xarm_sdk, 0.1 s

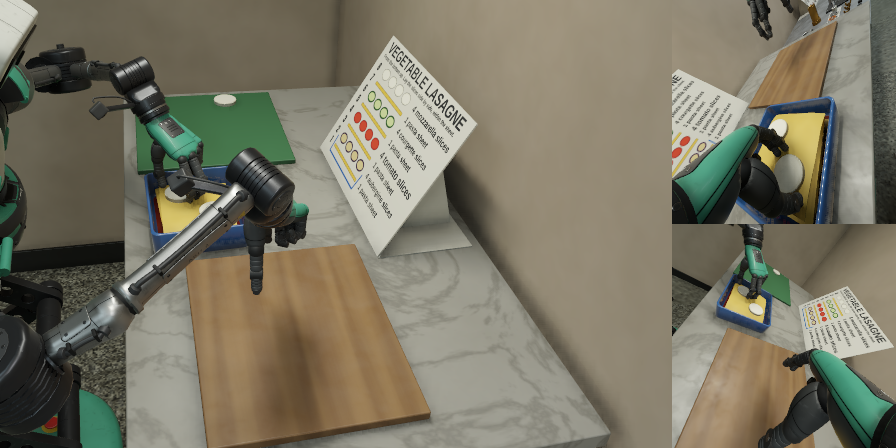R 494 -290 161, 0 -1 -100, 42 91 -1, 96, tips 15 -12 123, 24 104 125, 6 106 125, -10 40 66, -21 39 60. L 410 89 59, 1 -1 -100, -64 76 -1, 61, tips 15 -9 124, 24 -85 125, 6 -85 126, -10 -40 66, -22 -39 59. Base. Camera 317 -1045 771, 28 77 -57, 95 -30 6
right.set_servo_cartesian([494.0, -289.7, 161.0, -179.7, 0.1, 155.2])
right.set_gripper_position(850)
right.move_thumb(14.8, -12.0, 122.7)
right.move_index(23.7, 104.3, 124.8)
right.move_middle(6.3, 106.5, 125.4)
right.move_ring(-9.9, 40.3, 65.9)
right.move_little(-20.9, 38.9, 59.8)
left.set_servo_cartesian([410.2, 89.4, 58.8, -179.5, 0.1, -139.8])
left.set_gripper_position(542)
left.move_thumb(15.1, -8.6, 124.3)
left.move_index(23.8, -84.6, 125.2)
left.move_middle(6.1, -84.8, 125.6)
left.move_ring(-9.8, -40.0, 65.9)
left.move_little(-21.5, -38.9, 59.4)
base.move(0.0, 0.0, 0.0)

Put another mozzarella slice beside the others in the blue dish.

right.set_servo_cartesian([494.0, -289.6, 161.0, -179.7, 0.1, 155.2])
right.move_thumb(14.8, -12.1, 122.6)
right.move_index(23.7, 105.7, 124.6)
right.move_middle(6.3, 106.6, 125.4)
right.move_ring(-9.9, 40.3, 66.0)
right.move_little(-20.6, 39.0, 60.0)
left.set_servo_cartesian([410.0, 90.2, 63.5, -179.6, 0.0, -139.9])
left.set_gripper_position(554)
left.move_thumb(15.3, -7.9, 124.3)
left.move_index(23.8, -85.6, 125.2)
left.move_middle(6.1, -85.8, 125.6)
left.move_ring(-9.9, -40.1, 65.7)
left.move_little(-21.3, -38.9, 59.3)
base.move(0.1, 0.0, 0.0)
